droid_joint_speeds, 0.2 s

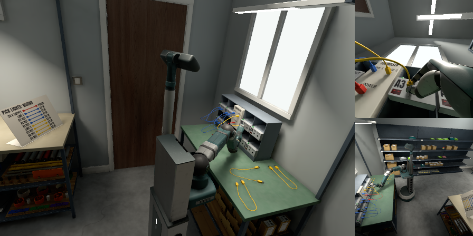R joints -28 72 69 -90 8, 744 386 225, 84 54 5, 2 -12 99, 0, tips 15 36 124, 16 56 126, 6 45 63. Torso joints 637. Base. Camera -461 -672 918, 43 80 -41, 90 -43 10

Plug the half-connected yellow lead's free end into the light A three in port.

[0.01, 0.01, -0.05, 0.02, -0.02, 1.00, 0.000, 0.000, 0.000, 0.000, 0.000, 0.000, 0.000, 0.000, 0.000, 0.000, 0.000, 0.000, 0.00]
